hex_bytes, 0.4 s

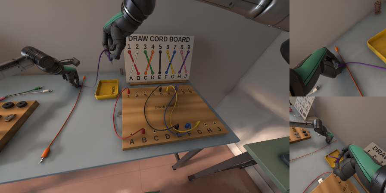R -108 138 323, -24 95 -20, -64 0 77, 2, tips 18 34 107, 18 56 109, 7 45 63, -10 43 56, -22 42 51. L -366 349 444, 0 100 0, 18 0 -98, 1, tips 15 -34 124, 16 -56 125, 7 -44 68, -10 -40 60, -21 -40 55. Base. Camera 1164, 4 69 73, 100 -6 0

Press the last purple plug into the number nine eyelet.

800800800800800800FFF80080080080080080080080080080080080080080080081780576D80A81180EFFF8008008008008008008017FE7D68017F47ED7FA7F27E2800800800
